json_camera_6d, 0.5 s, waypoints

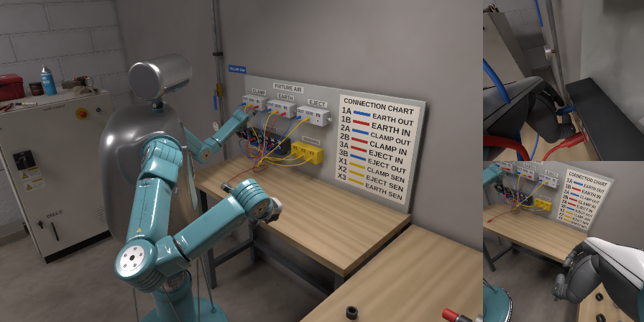R 57 180 958, -20 70 69, 79 -30 53, 9, tips 18 30 106, 18 65 108, 6 43 74. L 32 -126 1901, 50 63 60, 67 16 -73, 9, tips 17 -30 106, 18 -64 108, 7 -44 68. Base. Camera 790, -6 -91 -41
{"right": {"position": [0.057, 0.180, 0.958], "rotation": [-0.575, -0.651, 0.495, 0.793, -0.296, 0.532], "gripper": 0.009, "thumb": [0.018, 0.030, 0.106], "index": [0.018, 0.065, 0.108], "middle": [0.006, 0.043, 0.074]}, "left": {"position": [0.032, -0.126, 1.901], "rotation": [0.556, -0.759, 0.339, 0.666, 0.162, -0.728], "gripper": 0.009, "thumb": [0.017, -0.030, 0.106], "index": [0.018, -0.064, 0.108], "middle": [0.007, -0.044, 0.068]}, "base": [0.000, 0.000, 0.000]}

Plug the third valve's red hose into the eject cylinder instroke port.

{"right": {"position": [0.057, 0.180, 0.958], "rotation": [-0.575, -0.651, 0.495, 0.793, -0.296, 0.532], "gripper": 0.010, "thumb": [0.018, 0.030, 0.106], "index": [0.017, 0.065, 0.108], "middle": [0.006, 0.044, 0.074]}, "left": {"position": [0.021, -0.123, 1.890], "rotation": [0.563, -0.759, 0.326, 0.669, 0.187, -0.720], "gripper": 0.008, "thumb": [0.018, -0.031, 0.106], "index": [0.018, -0.063, 0.108], "middle": [0.007, -0.044, 0.074]}, "base": [0.000, 0.000, 0.000]}
